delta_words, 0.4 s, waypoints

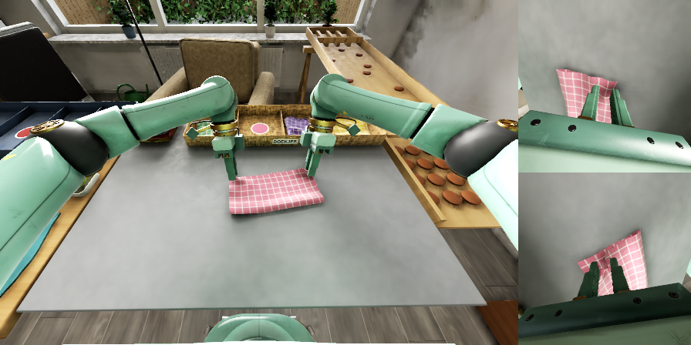R 154 405 331, -9 91 -41, 5 -40 -91, 20. L -78 404 315, 9 91 -41, 5 41 91, 20. Base. Head 0 52. Camera 1205, 0 78 62, 100 0 0

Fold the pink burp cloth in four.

R left 1 up 25 away 32 tipaway 0 L up 26 away 32 tipaway 0 E500500
